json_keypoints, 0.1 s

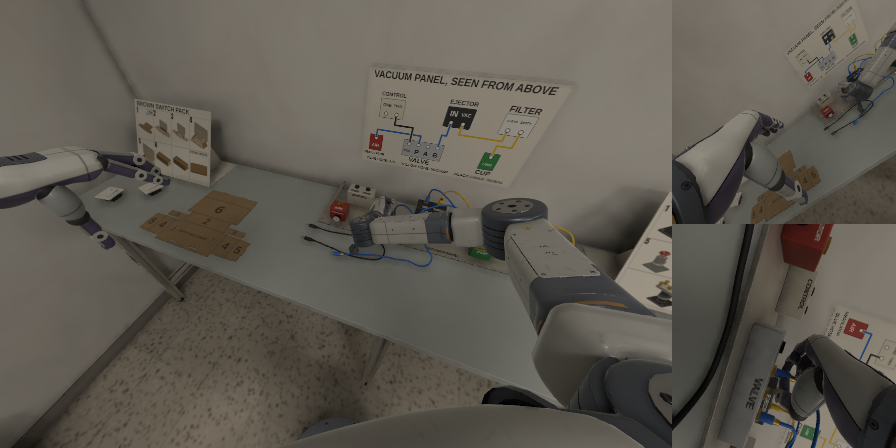R 645 -353 64, 9 -91 -39, 100 9 3, 0, tips 16 36 105, 18 57 108, 7 45 62, -10 44 56, -22 42 50. L 457 221 377, 26 -22 -94, -72 60 -35, 96, tips 15 12 123, 21 -106 124, 4 -106 125, -13 -107 122, -28 -104 102. Base. Head -13 46. Camera 126 -18 617, 68 -16 -72, -23 -97 0
{"right": {"points": [634.0, -243.4, 111.7, 635.4, -354.0, 64.1, 655.3, -352.2, 64.7], "thumb": [16.1, 36.1, 105.4], "index": [18.4, 56.8, 108.0], "middle": [6.8, 45.0, 62.4], "ring": [-10.3, 43.7, 55.7], "little": [-22.0, 42.2, 50.5]}, "left": {"points": [425.4, 247.9, 489.9, 415.5, 255.9, 357.2, 498.9, 186.0, 397.4], "thumb": [15.0, 12.0, 123.1], "index": [21.1, -105.7, 124.2], "middle": [4.0, -106.2, 125.3], "ring": [-12.5, -106.9, 121.5], "little": [-28.1, -104.4, 102.2]}, "base": [0.0, 0.0, 0.000], "head": [-0.234, 0.801]}

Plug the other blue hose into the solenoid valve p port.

{"right": {"points": [633.2, -243.1, 103.6, 634.4, -353.8, 56.2, 654.3, -352.0, 56.6], "thumb": [21.6, 58.5, 90.7], "index": [24.5, 33.5, 89.9], "ring": [-10.3, 43.5, 55.0], "little": [-21.5, 42.2, 50.7]}, "left": {"points": [427.4, 247.0, 489.6, 417.3, 255.2, 357.0, 500.7, 185.2, 397.0]}, "head": [-0.232, 0.801]}
